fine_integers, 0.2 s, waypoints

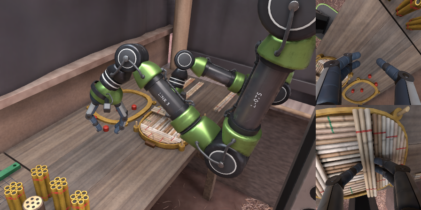R 403 -114 42, -2 -20 -98, -11 -97 20, 25, tips 0 -21 145, 12 21 146, -12 21 146. L 493 223 168, 0 0 -100, 87 50 0, 36, tips 0 27 145, 12 -26 147, -12 -26 146. Base. Camera 91 787 675, 34 -78 -53, -90 -43 5
40290,-11445,4177,29356,-1631,-64,2496,0,-2122,14488,1152,2051,14631,-1152,2117,14594,49252,22345,16779,15695,27194,-11,3596,0,2710,14518,1152,-2583,14675,-1152,-2607,14647,0,0,0

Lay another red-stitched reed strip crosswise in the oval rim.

40350,-11425,3523,29324,-1760,33,2219,0,-1964,14449,1152,1885,14599,-1151,2063,14649,49253,22341,16784,15698,27198,4,3630,0,2647,14532,1152,-2553,14670,-1152,-2684,14653,1,17,0
